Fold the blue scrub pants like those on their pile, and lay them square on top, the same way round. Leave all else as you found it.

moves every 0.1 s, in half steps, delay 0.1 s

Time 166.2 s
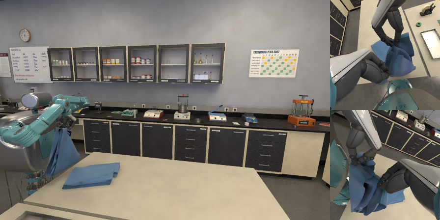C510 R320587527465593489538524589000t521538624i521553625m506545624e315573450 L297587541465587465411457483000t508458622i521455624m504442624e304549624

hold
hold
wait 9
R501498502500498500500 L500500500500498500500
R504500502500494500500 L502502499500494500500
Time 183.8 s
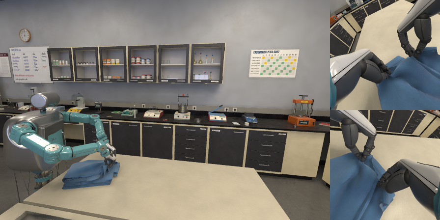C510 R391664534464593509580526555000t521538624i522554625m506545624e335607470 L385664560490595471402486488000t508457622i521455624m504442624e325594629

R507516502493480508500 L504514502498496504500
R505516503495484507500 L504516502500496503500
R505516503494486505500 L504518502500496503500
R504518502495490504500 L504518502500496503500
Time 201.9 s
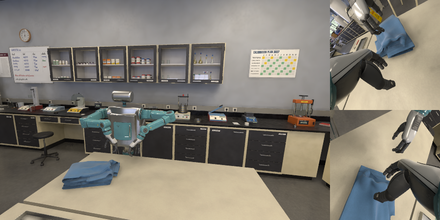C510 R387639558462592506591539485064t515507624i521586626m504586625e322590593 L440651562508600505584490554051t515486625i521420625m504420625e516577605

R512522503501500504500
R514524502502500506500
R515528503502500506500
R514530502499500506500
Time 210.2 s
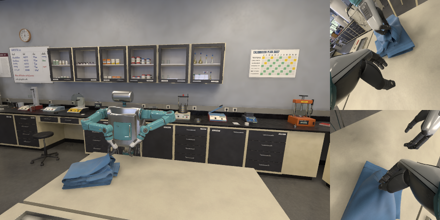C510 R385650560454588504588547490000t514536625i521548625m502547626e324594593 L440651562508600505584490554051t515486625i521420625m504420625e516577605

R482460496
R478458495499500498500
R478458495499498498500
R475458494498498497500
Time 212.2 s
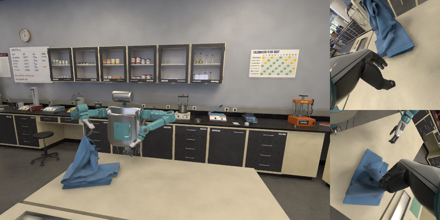C510 R343606549463592492593536489000t514536625i521548625m502547626e296575602 L440651562508600505584490554051t515486625i521420625m504420625e516577605

R444476488496500498500
R446482487498500497500
R448484485498500497500
R452486487496500498500
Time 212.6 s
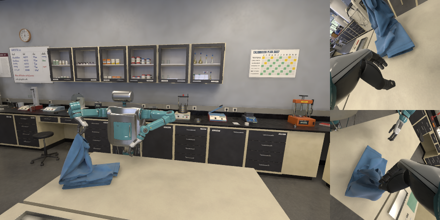C510 R330601545465593490593533488000t514536625i521548625m502547626e291573606 L440651562508600505584490554051t515486625i521420625m504420625e516577604

R454488488496500498500
R457492488496502498500
R461494490496502498500
R463494491
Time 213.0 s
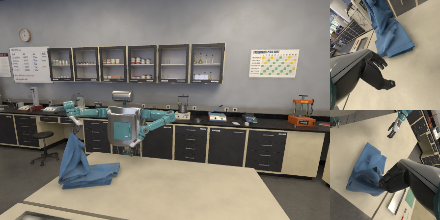C510 R321599543467594487594531486000t514536625i521548625m502547626e288573608 L440651562508600505584490554051t515486625i521420625m504420625e516577605

R465494492497500500500
R468496492497502500500
R471498492497502500500
R474498493
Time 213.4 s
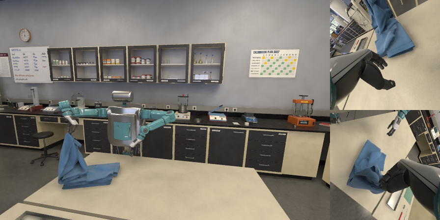C510 R314599541468594486594530485000t514537625i521548625m502547626e287573609 L440651562508600505584490554051t515486625i521420625m504420625e516577605

R478498495497500500500
R488498497
hold
hold
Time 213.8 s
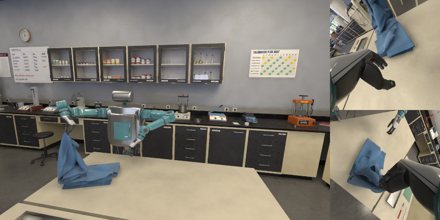C510 R311598540468593485594530484000t514537625i521548625m502547626e286573610 L440651562508600505584490554051t515486625i521420625m504420625e516577605

hold
hold
hold
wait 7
R507490502501500494500 L507490502498500501500
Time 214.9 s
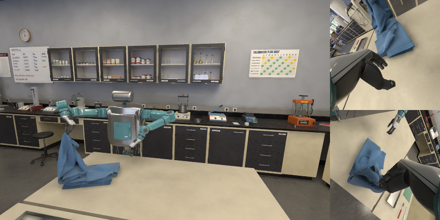C510 R311598540468593485594530484000t514537625i521548625m502547626e286573610 L440651562508600505584490554051t515486625i521420625m504420625e516577605

R515480503500500490500 L515478503497500505500
R522472505499500488500 L521470504495500507500
R525470506499500488500 L522470503495500507500
R528466506499500488500e503488500 L524466504496500508500
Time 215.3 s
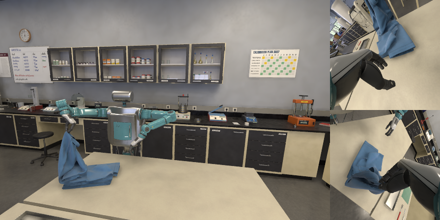C510 R315594541474595484596524484000t514537625i521548625m502547626e287572610 L443646562505600503584494554051t515486625i521420625m504420625e520578611

R531464506499500486500e501482502 L525462506496500508500
R535462508498500484500e501488502 L528460506495500509500
R536460507498500484500 L529458505495500509500
R539456507499500483500 L532454505495500509500
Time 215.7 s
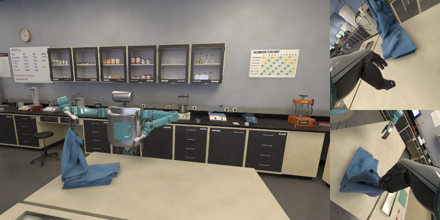C510 R322587542484597483598513484000t514537625i521548625m502547626e287570610 L448638563498600499584502554051t515486625i521420625m504420625e525580622

R540456509498500481500 L533454507495500509500
R542454508498500481500 L533452507493500511500
R543454509498500481500 L535452506493500511500
R546454510498500481500 L535450506493500511500
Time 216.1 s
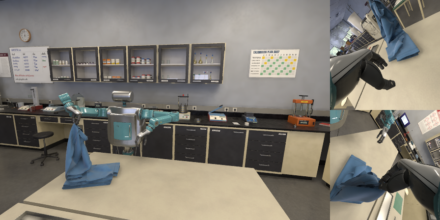C510 R330579544495598482599502484000t514537625i521548625m502547626e289568609 L454629564492600495584510554051t515486625i521420625m504420625e528582630

R547454508497500480500 L535448506493500511500
R547452508498500481500 L536448507493500511500
R549452510499500483500 L536448507493500511500e502524534
R551452510499500483500 L536450507494500512500
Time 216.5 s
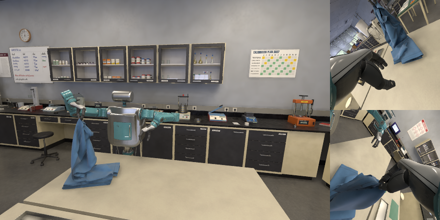C510 R340570545509598481598488484000t514537625i521548625m502547626e291567608 L461618565484598489582519553051t515486625i521420625m504420625e529586639

R552454508498500484500 L536450507494500512500
R552454508498500484500e513484497 L536450507493500511500
R550454509498500484500 L535450506493500511500
R549456510498500484500 L535452506493500511500
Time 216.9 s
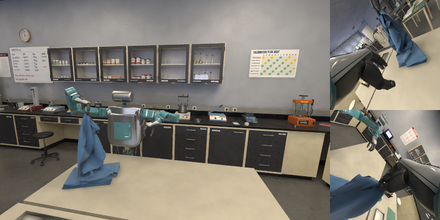C510 R351560547520596480596477484000t514537625i521547625m502547626e294564606 L468607566476596484580529552051t515486625i521420625m504420625e530591645

R549458510498500484500 L532454505495500509500
R547460508498500484500 L532456505495500509500
R547460508499500486500 L531456506495500509500
R545462508499500486500 L528460506495500509500
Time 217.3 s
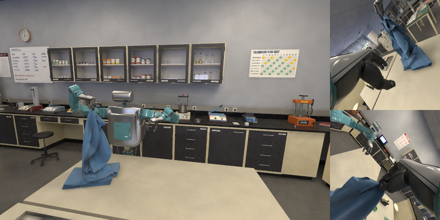C510 R362551549531593478593466485000t514536625i521547625m502547626e297562605 L475597567469593480578537551051t515486625i521420625m504420625e529592648

R542464508499500486500 L527462505495500509500e499510498
R538468506499498488500 L525466503495500507500
R537470504500500490500 L522468503495500507500
R533474507498500491500 L520470502497500505500
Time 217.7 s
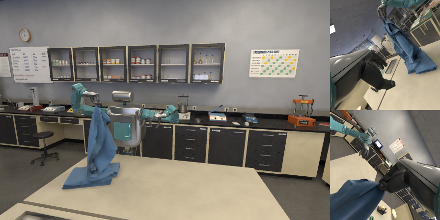C510 R371543550539589478589457485000t514536625i521547625m502547626e301560603 L481589568463590476575544549051t515486625i521420625m504420625e529594648

R528478506498500491500e507492499 L517476505497500505500
R515486503 L510486503
R506494501
hold
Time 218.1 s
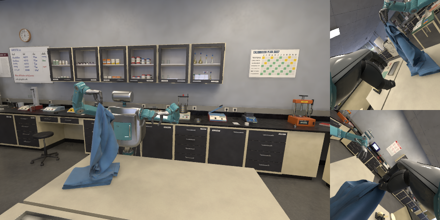C510 R377539551544587478587452485000t514536625i521547625m502547626e304558602 L484584569460588474574548548051t515486625i521420625m504420625e529594648

hold
hold
hold
hold
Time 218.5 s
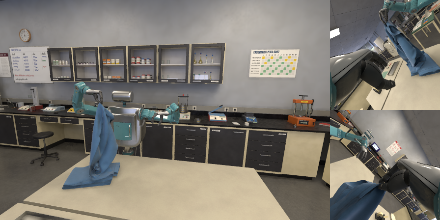C510 R377539551544587478587452485000t514536625i521547625m502547626e304558602 L484584569460588474574548548051t515486625i521420625m504420625e529594648

hold
R498494501 L501496502
R500488503e506496498 L501490502e502484506
R500480503e510492497 L501482502e502468509
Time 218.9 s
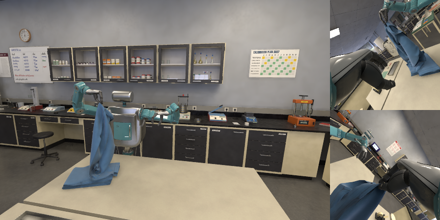C510 R377538551544587478587452485000t514536625i521547625m502547626e304558602 L484583569460588474574548548051t515486625i521420625m504420625e529593648

R501472502e512484499 L498474501e503458510
R501464502e513474500 L498466501e503454510
R500460503e514468502 L501462502e503448510
R500452500e517462502 L501454502e503448508
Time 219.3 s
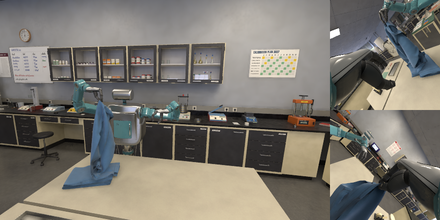C510 R377533552544587478587452485000t514536625i521547625m502547626e306555602 L484578569460588474574548548051t515486625i521420625m504420625e530586650

R501446502e518454504 L500448500e502444503
R500444500497500500500e517450505 L500446500e501442504
R498456501e511460504 L500458500e502450506
R498468501e507468502 L500468500e502462506
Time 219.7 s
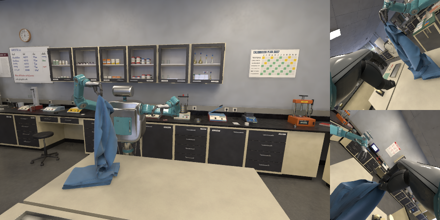C510 R377522552544587477587452486000t514536625i521547625m502547626e310544602 L484567569460588474574548548051t515486625i521420625m504420625e530571651

R500470500e505470503 L500472500e501466504
R500470500e507470502 L500472500e499468506
R501466502e508468501 L500468500e501466504
R501460502e508460504 L500462500e501458504
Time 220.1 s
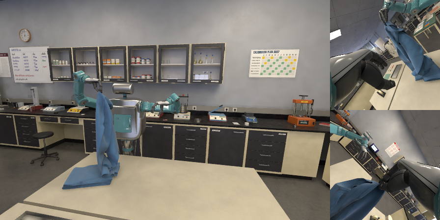C510 R377516551544587477587452486000t514536625i521547625m502547626e311539603 L484561569460588474574548548051t515486625i521420625m504420625e531566652

R500462500e507460502 L500462500e499458506
R498460501e507460502 L500462500e501456504
R498454501e510456503 L500456500e501452504
R500458500e508458504 L500460500e501454504
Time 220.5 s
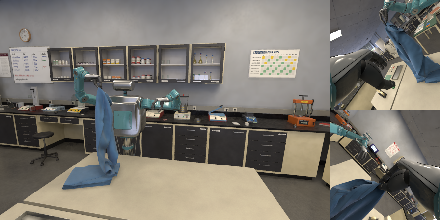C510 R377507552544587477587452486000t514536625i521547625m502547626e313529604 L484552569460588474574548548051t515486625i521420625m504420625e531554652

R500466500e504462502 L500466503e500462503
R500462500e507460502 L500462500e500460503
R500464500e507462499 L500464500e500462503
R498460501e508460501 L500462500e500458503
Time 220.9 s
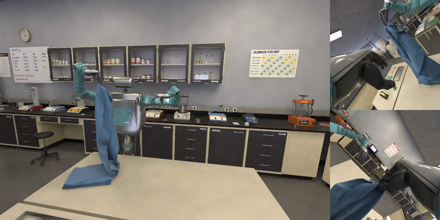C510 R377499551544587477587452486000t514536625i521547625m502547626e315522604 L484544569460588474574548548051t515486625i521420625m504420625e531546653

R498464501e504464502 L500466500e501460504
R498466501e501466502 L500470500e500466503
R500462500e506462501 L500462500e501462502
R500460500e507460499 L500462500e502456503
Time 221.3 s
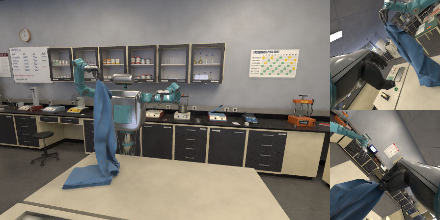C510 R377493551544587477587452486000t514536625i521547625m502547626e315516605 L484538569460588474574548548051t515486625i521420625m504420625e531540653

R500460500e506460501 L500464500e500458503
R500458500e506458501 L500460500e500458503
R500458500e506456501 L500458500e500456503
R500462500e506460501 L500462500e500458503
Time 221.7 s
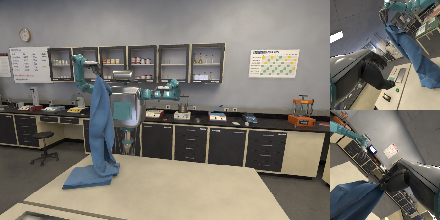C510 R377484551544587477587452486000t514536625i521547625m502547626e316508605 L484530569460588474574548548051t515486625i521420625m504420625e531531653

R498466501e503466500 L500466500e500462503
R498464501e503466500 L500466500e500464503
R500462500e506462501 L498462501e501462502
R500464500e506464501 L498466501e501466502
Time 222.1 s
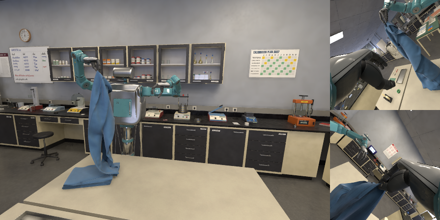C510 R377477551544587477587452486000t514536625i521547625m502547626e317501605 L484522569460588474574548548051t515486625i521420625m504420625e531522654

R501468502e503468500 L500472500e501470502
R501470502e502470499 L500472500e500468503
R500466500e504466499 L500468500e500464503
R498464501502500499500e504464499 L501466502e501464502
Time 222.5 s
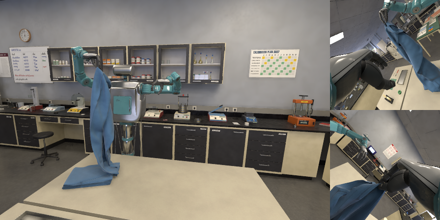C510 R377471551544587477587452486000t514536625i521547625m502547626e318494605 L484515569460588474574548548051t515486625i521420625m504420625e531515654

R498464501e503466500 L501466502e501466502
R498466501e502466499 L500466500e501464502
R500464500e504466499 L500466500e501464502
R500462500e504464499 L500466500e501462502
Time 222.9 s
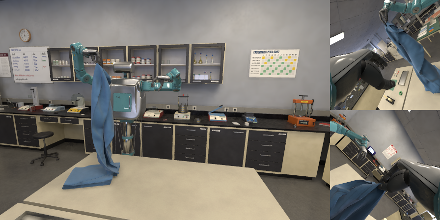C510 R377463551545587477586452486000t514536625i521547625m502547626e319485605 L484507569460588474574548548051t515486625i521420625m504420625e531505654

R501464502e502466499 L500468500e500460503
R500472503e498472497 L500472500e499460506
R498480501e498480497 L500480500e501470504
R497486500e499488498 L500488500e500484503
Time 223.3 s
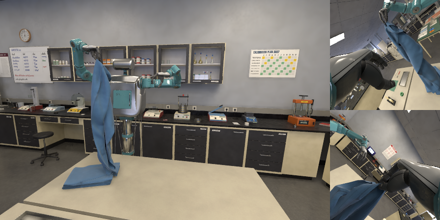C510 R377456551545587478586452486000t514536625i521547625m502547626e319480604 L484501569460588474574548548051t515486625i521420625m504420625e531498655

hold
hold
R501496502 L501496502
R501492502 L500494503
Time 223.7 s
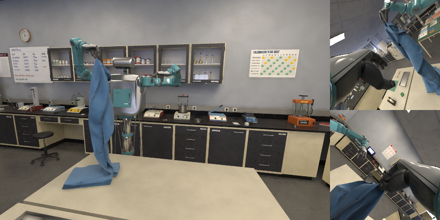C510 R377455551545587477586452486000t514536625i521547625m502547626e319480604 L484500568460588474574548548051t515486625i521420625m504420625e531497655

R501490502e503488500 L498492501e500490500
R498488501e500488500 L500492500e501488502
R498488501e499488498 L500492500e500490500
R500490500 L500490500e500490500
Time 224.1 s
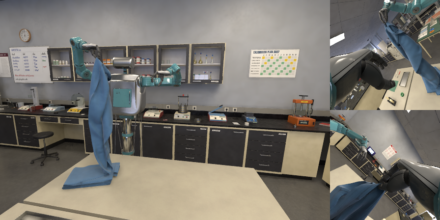C510 R377454551545587478586452486000t514536625i521547625m502547626e319478604 L484499569460588474574548548051t515486625i521420625m504420625e531496655

R500490500 L500490500e499488498
R498488501 L501490502e500488503
R500488503 L500490503e501492502
R500488503 L498490501e499490498
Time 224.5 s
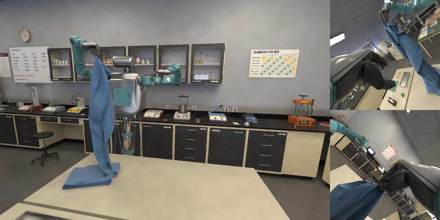C510 R377452551545587477586452486000t514536625i521547625m502547626e319476604 L484497569460588474574548548051t515486625i521420625m504420625e531493655

R500490500 L500492500e500490500
R500490500 L500494500e500492500
L500494500e500494500
R501494502
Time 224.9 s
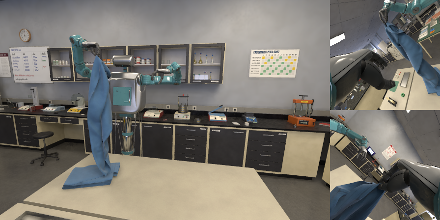C510 R377450551545587477586452486000t514536625i521547625m502547626e319475604 L484495569460588474574548548051t515486625i521420625m504420625e531492655

R498496501
L500498500
hold
hold
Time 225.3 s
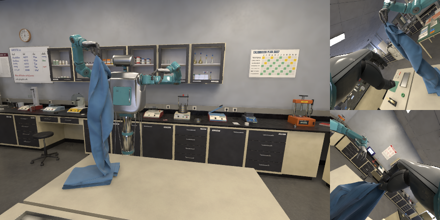C510 R377450551545587477586452486000t514536625i521547625m502547626e319474604 L484495569460588474574548548051t515486625i521420625m504420625e531491655

hold
hold
hold
hold
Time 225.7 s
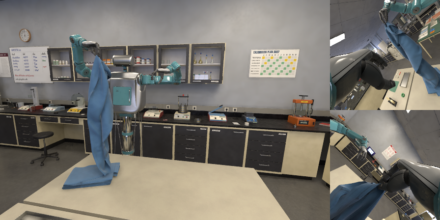C510 R377450551545587477586452486000t514536625i521547625m502547626e319474604 L484495568460588474574548548051t515486625i521420625m504420625e531491655

hold
hold
hold
hold
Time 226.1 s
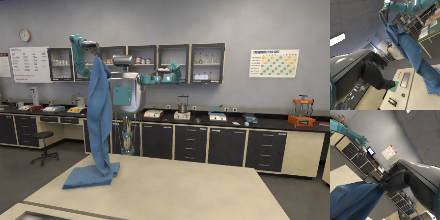C510 R377450551545587477586452486000t514536625i521547625m502547626e319474604 L484495568460588474574548548051t515486625i521420625m504420625e531491655

hold
hold
hold
hold
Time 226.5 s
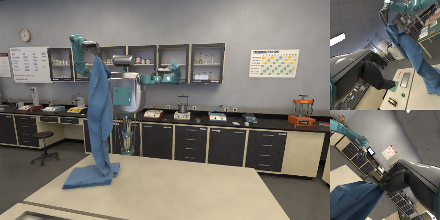C510 R377450551545587477586452486000t514536625i521547625m502547626e319474604 L484495569460588474574548548051t515486625i521420625m504420625e531491655

hold
hold
hold
hold
hold
